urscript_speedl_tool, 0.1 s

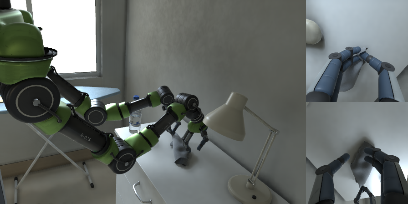R 230 590 912, -2 100 -1, -96 -2 -27, 34, tips 0 -26 146, 12 25 146, -12 25 146. L 149 642 1136, 0 100 0, 82 0 58, 0, tips 0 16 144, 12 1 145, -12 2 145. Camera 1633, 3 39 92, 100 -8 0

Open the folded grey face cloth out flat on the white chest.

speedl(in_tool([-0.013, -0.014, 0.002, 0.00, 0.00, 0.00]), a=5) # right
rq_move(185) # right
set_thumb([0.000, 0.000, 0.000]) # right
set_index([0.000, 0.000, 0.000]) # right
set_middle([0.000, 0.000, 0.000]) # right
speedl(in_tool([0.000, 0.000, 0.000, 0.00, 0.00, 0.00]), a=5) # left
rq_move(255) # left
set_thumb([0.000, 0.000, 0.000]) # left
set_index([0.000, 0.000, 0.000]) # left
set_middle([0.000, 0.000, 0.000]) # left
